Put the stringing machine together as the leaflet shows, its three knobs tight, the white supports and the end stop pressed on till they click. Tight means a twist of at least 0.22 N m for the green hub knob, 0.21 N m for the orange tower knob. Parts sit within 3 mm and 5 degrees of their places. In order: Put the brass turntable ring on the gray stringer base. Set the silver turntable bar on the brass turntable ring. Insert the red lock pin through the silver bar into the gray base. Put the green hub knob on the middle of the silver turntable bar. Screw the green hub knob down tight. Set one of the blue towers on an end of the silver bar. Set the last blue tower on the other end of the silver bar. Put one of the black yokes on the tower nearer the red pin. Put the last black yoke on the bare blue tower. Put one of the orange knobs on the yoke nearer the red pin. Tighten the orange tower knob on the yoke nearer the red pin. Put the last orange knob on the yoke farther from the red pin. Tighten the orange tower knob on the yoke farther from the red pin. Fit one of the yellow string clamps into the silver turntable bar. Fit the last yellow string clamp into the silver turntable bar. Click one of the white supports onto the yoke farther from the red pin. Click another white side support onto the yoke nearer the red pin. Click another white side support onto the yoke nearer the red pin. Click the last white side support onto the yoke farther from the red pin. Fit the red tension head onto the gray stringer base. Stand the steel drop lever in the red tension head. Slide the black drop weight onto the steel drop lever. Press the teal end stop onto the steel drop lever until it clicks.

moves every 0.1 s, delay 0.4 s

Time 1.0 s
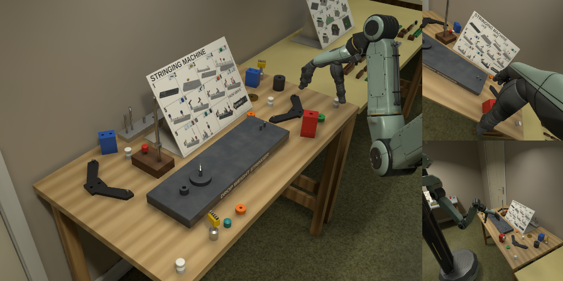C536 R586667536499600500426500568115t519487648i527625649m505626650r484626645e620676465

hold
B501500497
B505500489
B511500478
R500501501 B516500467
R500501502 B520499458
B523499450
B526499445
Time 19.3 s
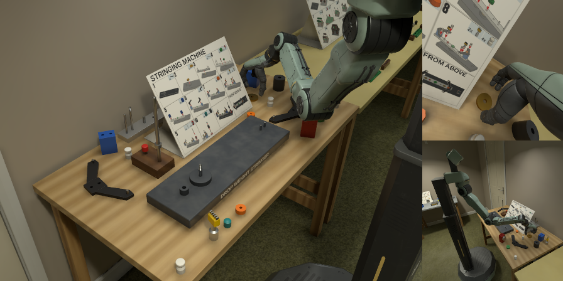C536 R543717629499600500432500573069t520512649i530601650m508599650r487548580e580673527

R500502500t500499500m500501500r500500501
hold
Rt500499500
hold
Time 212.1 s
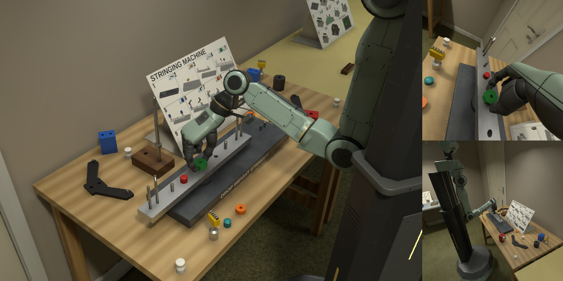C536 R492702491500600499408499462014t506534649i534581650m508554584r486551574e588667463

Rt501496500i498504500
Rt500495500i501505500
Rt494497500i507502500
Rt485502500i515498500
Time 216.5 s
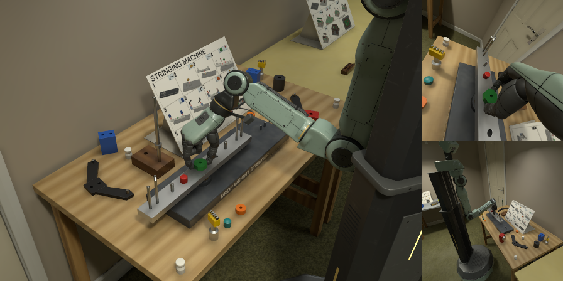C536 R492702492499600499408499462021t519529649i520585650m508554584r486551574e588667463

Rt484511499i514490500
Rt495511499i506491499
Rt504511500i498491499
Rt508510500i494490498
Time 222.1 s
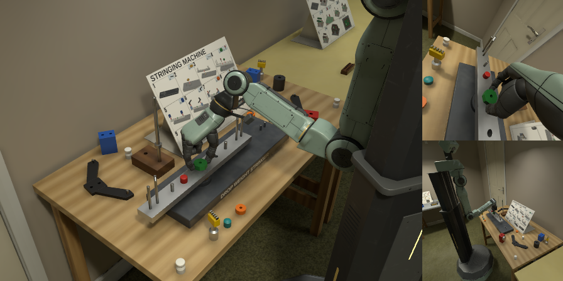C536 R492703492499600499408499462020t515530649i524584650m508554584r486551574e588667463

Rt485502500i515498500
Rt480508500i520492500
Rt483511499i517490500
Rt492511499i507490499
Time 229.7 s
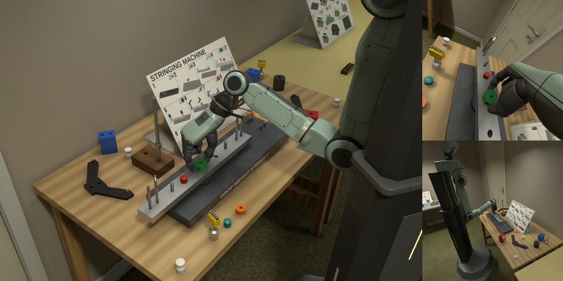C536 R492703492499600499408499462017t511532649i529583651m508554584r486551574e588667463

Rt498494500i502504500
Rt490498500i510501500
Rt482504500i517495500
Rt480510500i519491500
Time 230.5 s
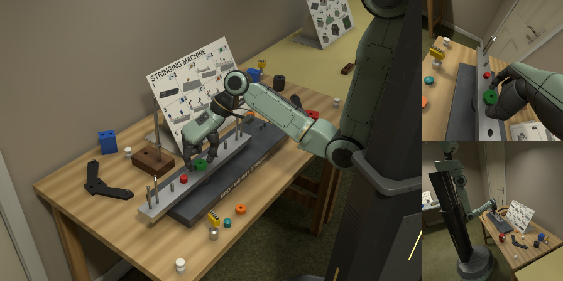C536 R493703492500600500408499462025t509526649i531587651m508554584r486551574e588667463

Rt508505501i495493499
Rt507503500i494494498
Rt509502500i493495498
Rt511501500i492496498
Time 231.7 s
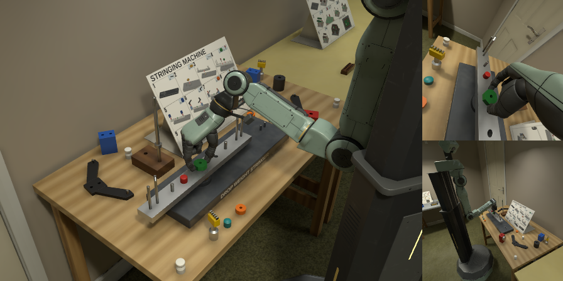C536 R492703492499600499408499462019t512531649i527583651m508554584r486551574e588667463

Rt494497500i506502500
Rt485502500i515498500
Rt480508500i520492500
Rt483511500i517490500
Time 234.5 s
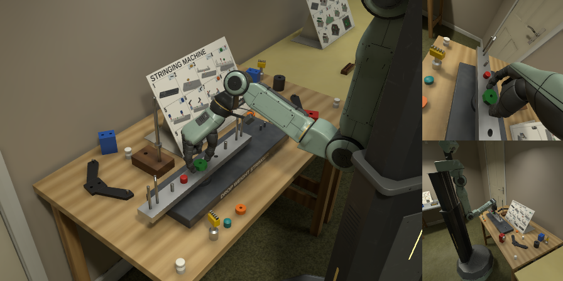C536 R493703492500600500408499462019t500530649i539583650m508554584r486551574e588667463

Rt508503500i494494498
Rt510502500i493495498
Rt511501499i491495497
Rt513502499i490495498
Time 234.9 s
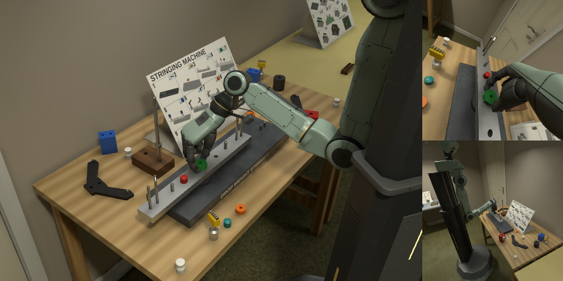C536 R492703491500600499408499462006t498540649i541576650m508554584r486551574e588667463

Rt513503499i489494498
R501500500t513504498i490493498
Rt512506498i492492498
Rt510507498i495491498
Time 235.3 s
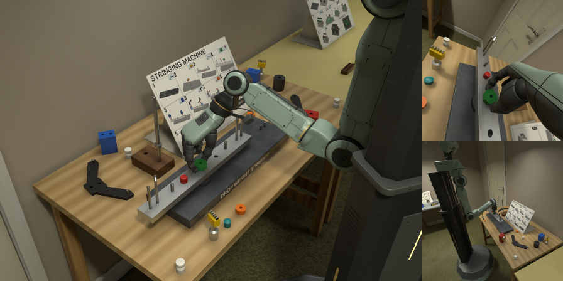C536 R492703492500600499408499462012t503536649i536580650m508554584r486551574e588667463

Rt504497500i497502500
Rt501494500i499505500
Rt499495500i501504500
Rt492498500i508501500
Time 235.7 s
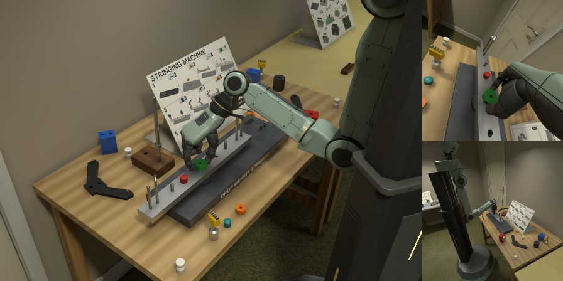C536 R492703492499600499408499462019t516530649i523584650m508554584r486551574e588667463

Rt483503500i516496500
Rt480509500i520491500
Rt485511500i515489500
Rt495511499i506491499
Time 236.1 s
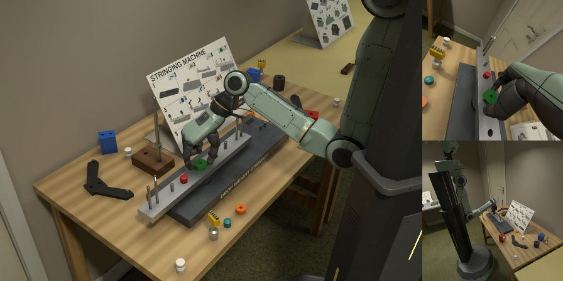C536 R493703492500600500408499462027t518525649i521588650m508554584r486551574e589667463

Rt503511500i497491499
Rt507510500i493491498
Rt508505501
Rt508503500i495494498
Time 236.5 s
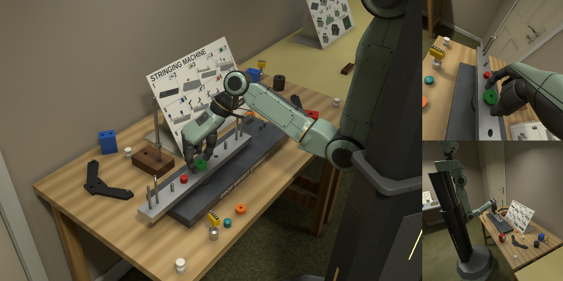C536 R493703492500600500408499462016t497532649i542580651m508554584r486551574e588667463

Rt509502500i494495498
Rt510501499i492496498
Rt511501499i490496498
Rt513502499i490495498
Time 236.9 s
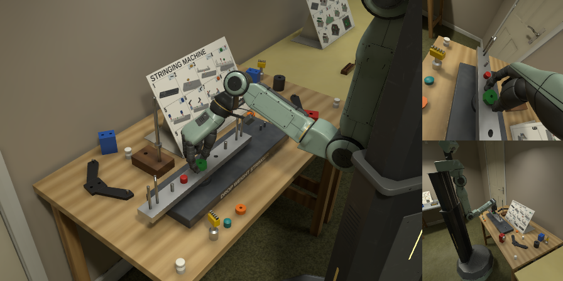C536 R493703491500600500408499462005t499540649i541576650m508554584r486551574e589667463

Rt513504499i490494498
Rt512506498i491493498
Rt510508498i493492498
Rt505499500i496501500
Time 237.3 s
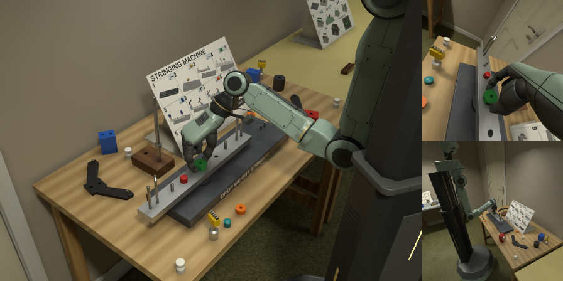C536 R492703491500600499408499462014t505534649i534580650m508554584r486551574e588667463

Rt503496500i499504500
Rt501495500i500505500
Rt496497500i505503500
Rt486501500i513499500
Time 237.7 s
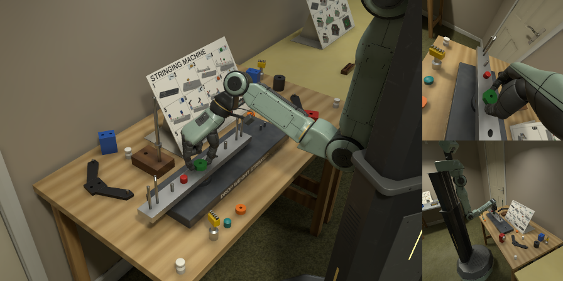C536 R492703492499600499408499462021t518529649i520584650m508554584r486551574e588667463

Rt480507500i519493500
Rt481511499i517489500
Rt490511499i509490499
Rt500511500i500491499
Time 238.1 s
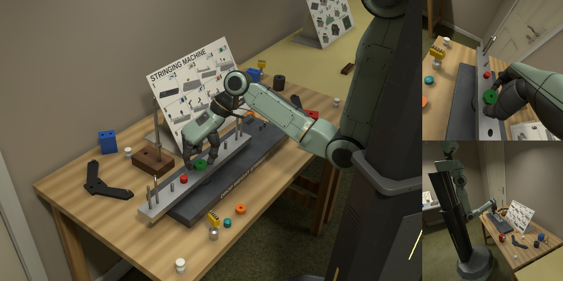C536 R493703492500600500408499462027t518524649i521589650m508554584r486551574e589667463

Rt507510500i495490498
Rt508509500i494490498
Rt508504501i494493499
Rt509502500i493494498
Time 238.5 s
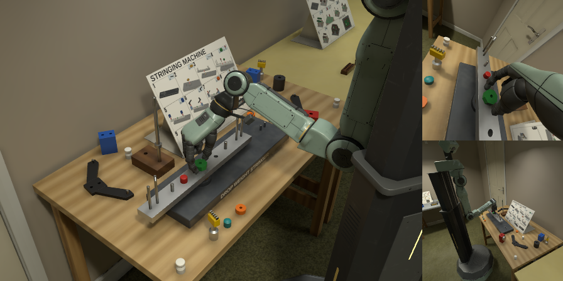C536 R493703492500600500408499462011t495535648i543578650m508554584r486551574e588667463

Rt510501500i492495498
Rt511502499i491495498
Rt512502499i490495498
Rt513503499i490494498
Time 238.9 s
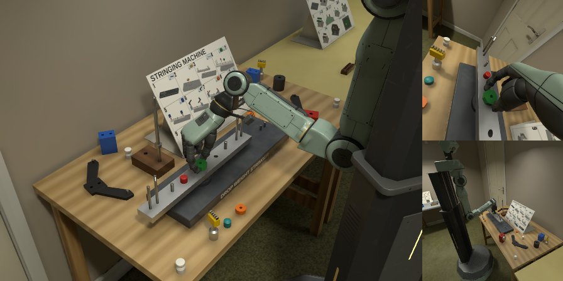C536 R492703491500600499408499462007t500539649i541577651m508554584r486551574e588667463

Rt513505498i491493498
Rt511506498i492492498
Rt509508498
Rt503497500i497503500
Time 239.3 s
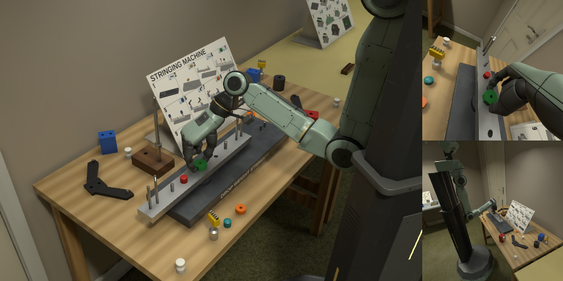C536 R492703491499600499408499462015t507533649i532582651m508554584r486551574e588667463

Rt501494500i500505500
Rt498495500i503504500
R500500500t490498500i510501500
Rt482505500i517495500
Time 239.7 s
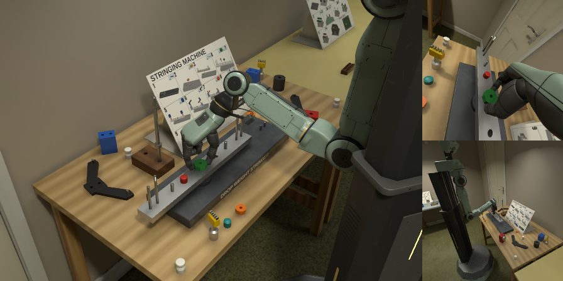C536 R492703492499600499408499462020t519530649i520584650m508554584r486551574e588667463

Rt480510500i519491500
Rt486511499i512490499
Rt496510499i503491499
Rt504510500i496490499
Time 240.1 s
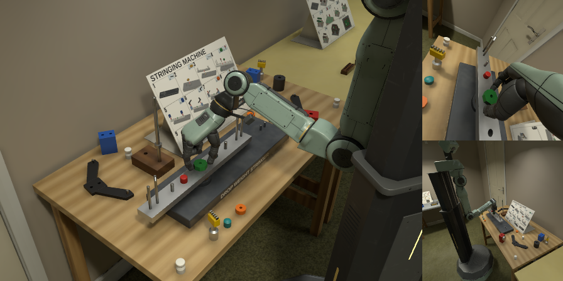C536 R493703492500600500408499462027t516524649i525588650m508554584r486551574e589667463

Rt508510500i494490498
Rt508505501i495492499
Ri495493498
Rt507503500i494494498
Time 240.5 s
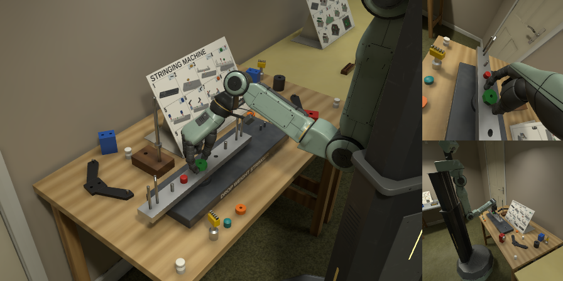C536 R493703492500600500408499462010t496536648i543577650m508554584r486551574e588667463

Rt508503500i494494498
Rt509503500i494494498
Rt509503500i494494498
Rt509503500i493494498
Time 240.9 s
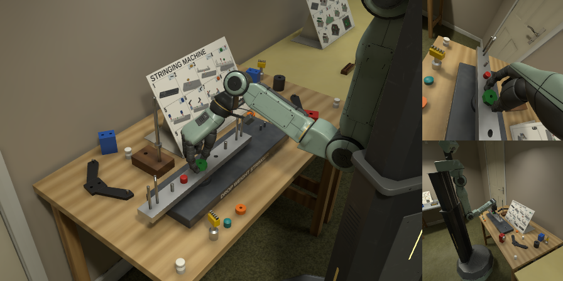C536 R492703492500600499408499462006t500539649i541576651m508554584r486551574e588667463

Rt509504499i494494498
Ri495493498
Rt500497499i499500499
Rt498495500i502503500
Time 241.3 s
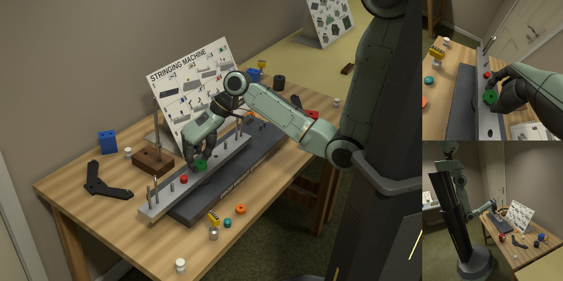C536 R492703492500600499408499462011t503536649i537579651m508554584r486551574e588667463

Rt497495500
Rt496498500i504500500
Rt493503500i506497500
Rt492506500i508494500
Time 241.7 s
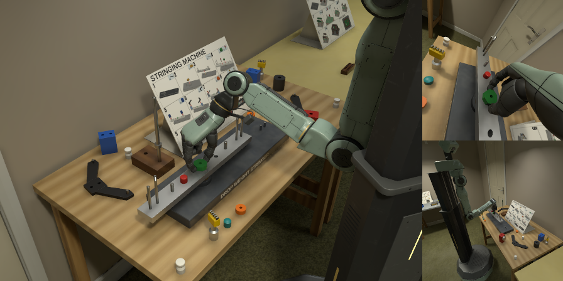C536 R492703492500600499408499462017t506532648i533583650m508554584r486551574e588667463

Rt493507500i506494500
Rt499507500i502494499
Rt504508500i497492498
Rt508509500i494491498
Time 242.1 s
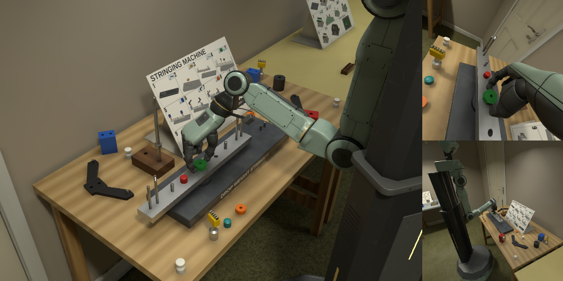C536 R493703492500600500407499462020t501529649i538583651m508554584r486551574e588667463

Rt508506501i494492499
Ri495493499
Rt506503501
Rt506504500
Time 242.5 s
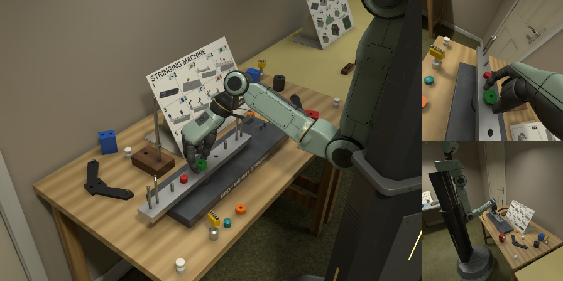C536 R493703492500600500408499462007t497538649i543576650m508554584r486551574e588667463

Ri495493498
Rt506504500
Rt506504500i495494498
Rt506504500
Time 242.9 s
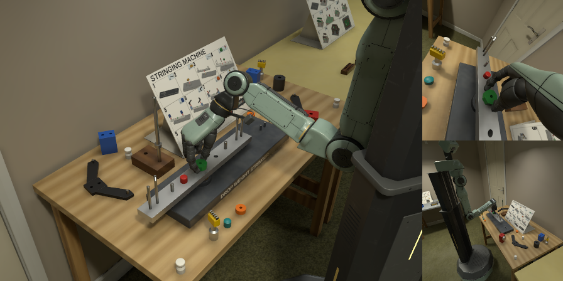C536 R492703491500600499408499462006t500539649i541576651m508554584r486551574e588667463

hold
Rt504506500i497491498
Rt501503500i499495499
Rt497498500i502500500
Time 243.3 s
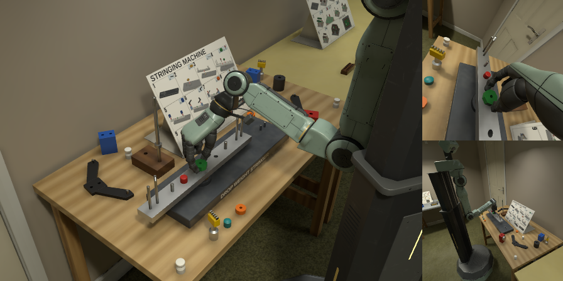C536 R492703491500600499408499462008t501538649i539577651m508554584r486551574e588667463

Rt495496500i503502500
Rt499494500i499505500
Rt508491500i491508500
Rt517491500i484509500
Rt518492499i482506499
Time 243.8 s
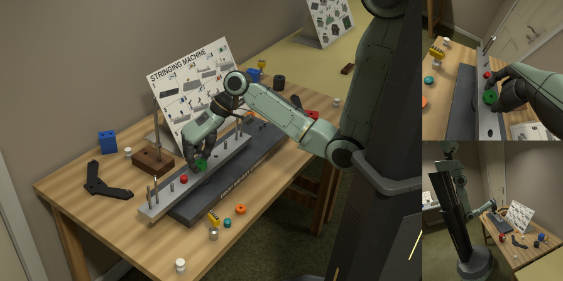C536 R492703492500600499407499462009t500537649i540578651m508554584r486551574e588667463

Rt498501500i502499500
Rt502499500i496500500m500499504r500498503
Rt506498500i496501500m500499506r500498505
Rt509497499r500498505
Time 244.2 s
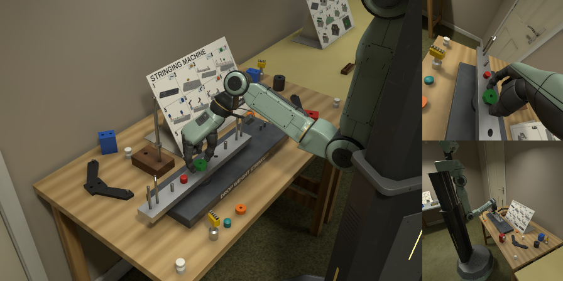C536 R493703492500600500407499462024t511527649i528588651m508554584r486551574e588667463

Ri496501499
Rt501505500i498498500
Ri499495500
Rt500505500
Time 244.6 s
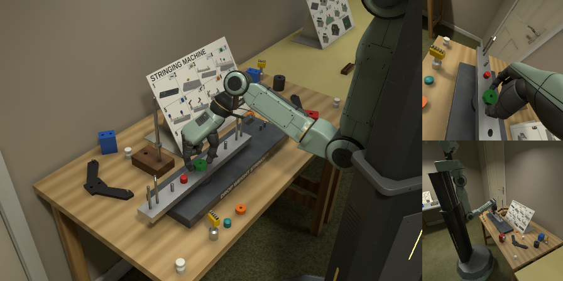C536 R493703492500600500407499462027t517525649i522588651m508553588r487549578e588667463

Rt500505500i500494500
Rt500501499i500497499
Rt500505499i500494499m500500498r500500498
Rt500508498i501491498m500499496r500500496
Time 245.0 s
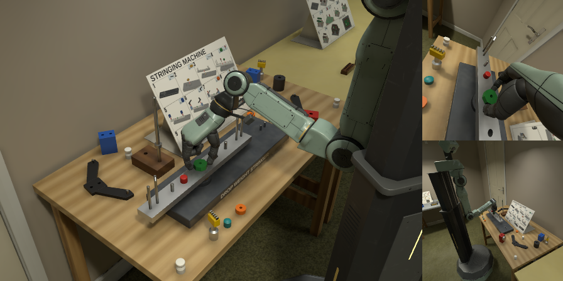C536 R492703492500600500408499462023t520528649i520587650m508553589r487548580e588667463

hold
Rm500500496r500500496
Rm500500496r500500497
Rm500500496r500500497
Rm500500496r500501497
hold
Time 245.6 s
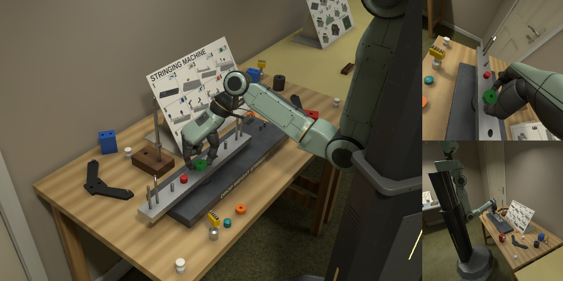C536 R492703492500600500408499462019t520530649i520584650m508552586r487548576e588667463

Rm500500496r500501497
hold
Rm500501497r500501497
hold
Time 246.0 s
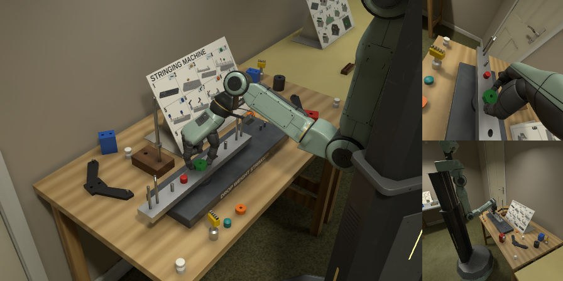C536 R492703492500600500408499462019t520530648i520584650m508552581r487549572e588667463

hold
Rm500501500r500502499
hold
hold
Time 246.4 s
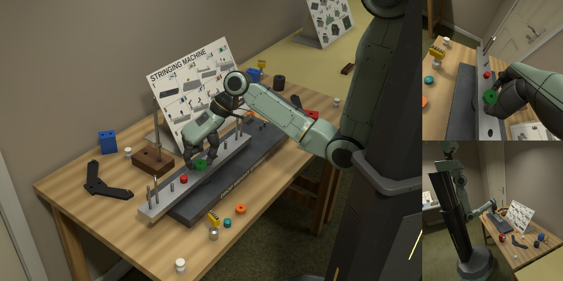C536 R492703492500600500408499462019t520530648i520584650m508553577r487550569e588667463

Rt500503499i500497499m500499501r500499502
Rt500496500i500504500m500499503r500498503
Rt497496500i502504500r500498503
Rt490498500i510502500m500500503r500499503
Rt482504500i517496500m500500503
Rt480509500i519491500r500500502
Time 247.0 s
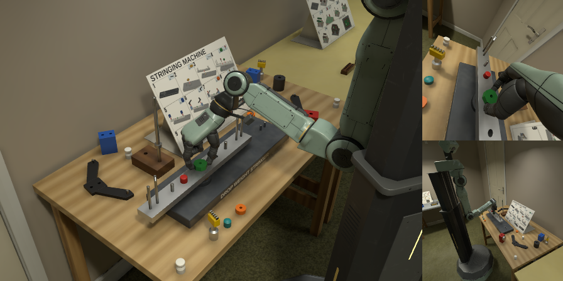C536 R492703492500600500408499462021t520529648i520585650m508553577r487551568e588667463

Rt487511500i513490500m500500502
Rt497510500i504491500r500500501
Rt505511500i496491499m500500501r500500501
Rt508510500i494490498m500500501r500500501
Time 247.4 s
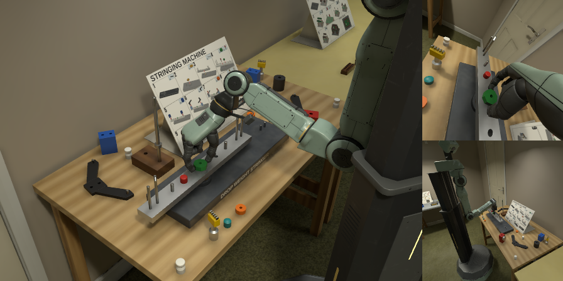C536 R492703492500600500408499462019t501530649i538583650m508553581r487550572e588667463

Rt508505500i494492498r500500501
Rt508503500i494493498m500500501
Rt509502500i493495498
Rt511502500i492495498r500500501
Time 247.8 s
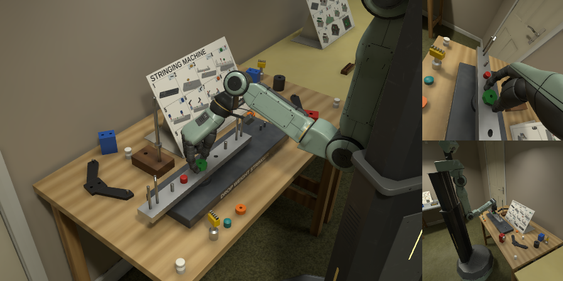C536 R492703492500600500408499462005t499540649i541576650m508553583r487550573e588667463

Rt512503499i490496498
Rt514503499i490495498
Rt514505498i490494498
Rt513506498i492492498m500500501
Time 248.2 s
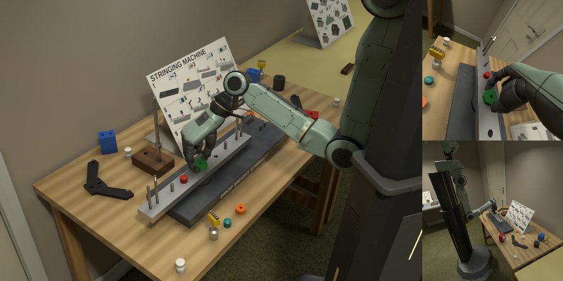C536 R492703491500600499408499462009t502537649i538579651m508553583r487550574e588667463

Rt510508498i494491498
Rt504498500i496501500
Rt502496500i499504500
Rt500495500i500504500
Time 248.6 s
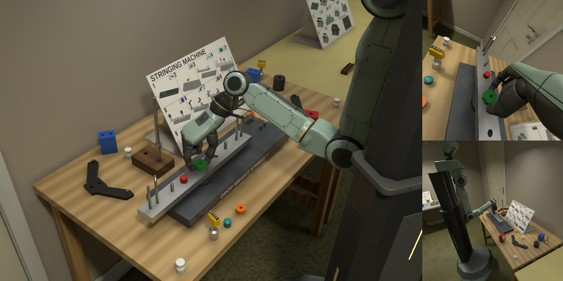C536 R492703492499600499408499462018t514531649i525584651m508553584r487550575e588667463

Rt494497500i506502500
Rt485502500i514498500
Rt480508500i519492500
Rt483511499i517490499
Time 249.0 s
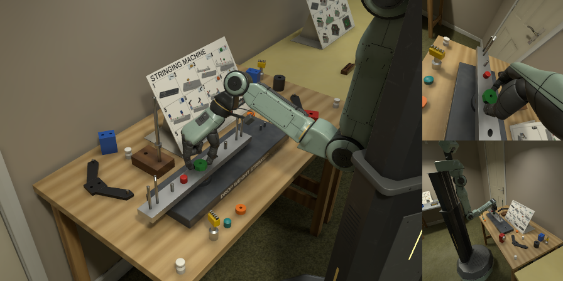C536 R493703492499600500408499462024t519527649i520588650m508553584r487550575e588667463

Rt493511499i508491499
Rt502510500i499491499
Rt507510500i494490499
Rt509506501i494492499
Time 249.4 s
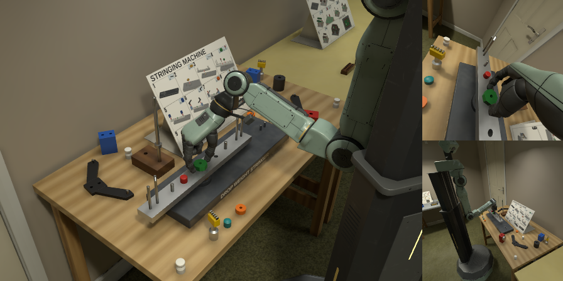C536 R493703492500600500408499462019t500530649i538583651m508553584r487550575e588667463

Ri494493498
Rt508503500i493494498
Rt510502499i492495498
Rt512502499i491495498
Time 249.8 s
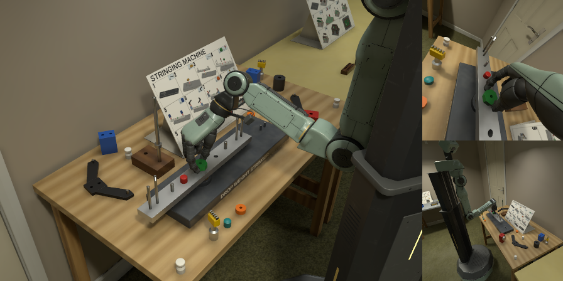C536 R492703491500600499408499462005t499540649i541576650m508553584r487550575e588667463

Rt512503498i490495497
Rt513504498i490494497
R501500500t512506498i491493498
Rt511508498i493492498
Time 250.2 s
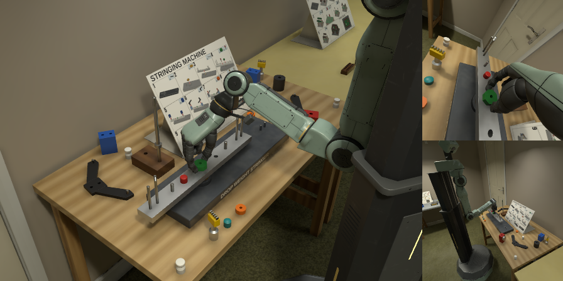C536 R492703491500600499408499462011t504536649i536580651m508553584r487550575e588667463

Rt506499500i496500500
Rt503497500i498503500
Rt501496500i499504500
Rt497497500i503503500
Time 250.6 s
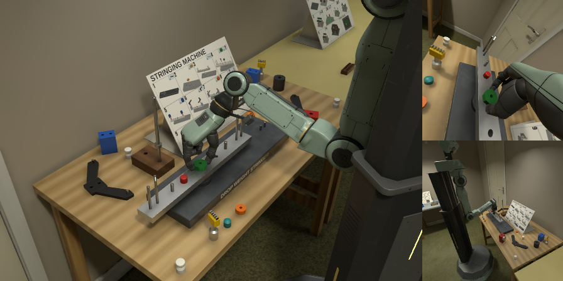C536 R492703492499600499408499462019t515530649i523584650m508553584r487550575e588667463

Rt488500500i511500500
Rt481506500i518494500
Rt481510500i519490500
Rt489511499i511490499
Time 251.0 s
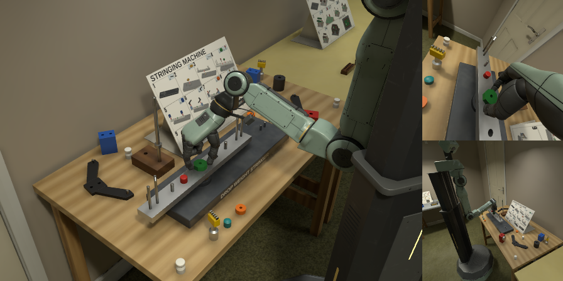C536 R493703492500600500408499462025t519526649i520588650m508553584r487550575e589667463

Rt499510500i502491499
Rt505510500i495491499
Rt507509500i493490499
Rt508505500i494492498
